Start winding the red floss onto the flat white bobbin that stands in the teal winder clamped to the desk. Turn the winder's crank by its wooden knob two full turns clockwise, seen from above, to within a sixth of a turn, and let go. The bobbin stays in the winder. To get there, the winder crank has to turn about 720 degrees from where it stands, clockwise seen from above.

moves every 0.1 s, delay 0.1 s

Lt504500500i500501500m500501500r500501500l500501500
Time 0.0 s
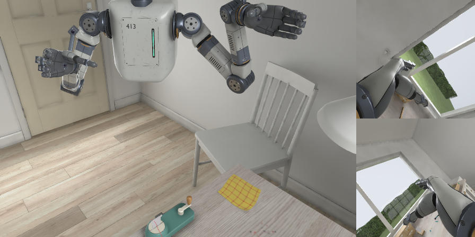C531 R433557414576491435437463431096t515488623i521606624m504606625r487607622l472604602e390613509 L557528419481493402402495520096t515512623i521394624m504394625r487393622l472396602e558595485

Lt522486500m500515500r500511501l500512506
Lt522477501i501515503m500519501r499519503l498515507
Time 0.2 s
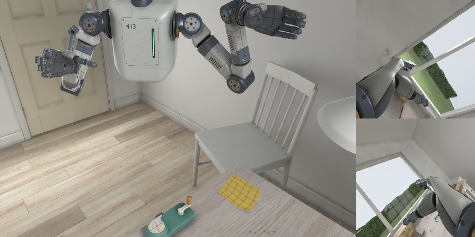C531 R433557414576491435437463431096t515488623i521606624m504606625r487607622l472604602e390613509 L557528419481493402402495520096t518512623i521395624m504395625r487394622l472397603e558595485

Lt517461501i502520504m499515502r497520502l496517506
Lt508457496i502520503m499519498r497519500l497518505
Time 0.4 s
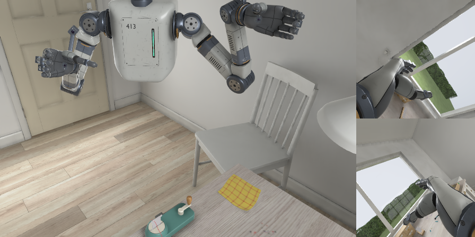C531 R433557414576491435437463431096t515488623i521606624m504606625r487607622l472604602e390613509 L557528419481493402402495520075t535496624i522403626m504409626r487407624l471408608e558595485

Lt504455488i501518501m500519497r499519499l498518503
Lt502457481i499517500m501518496r501519497l501517501
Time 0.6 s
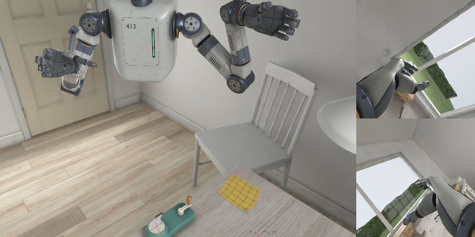C531 R433557414576491435437463431096t515488623i521606624m504606625r487607622l472604602e390613509 L557528419481493402402495520035t540468623i523416628m503419626r485419623l468419611e558595485

Lt499462474i499515499m501517494r502518496l504516500
Lt496470472i499514499m501517493r502517494l505516498
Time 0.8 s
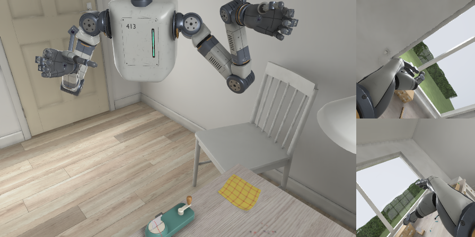C531 R433557414576491435437463431096t515488623i521606624m504606625r487607622l472604602e390613509 L557528419481493402402495520000t541441611i523427628m504430623r485431622l469430612e558595485

Li499514498m501516492r502517493l506515497
Li499513498m501515491r502516492l506515496
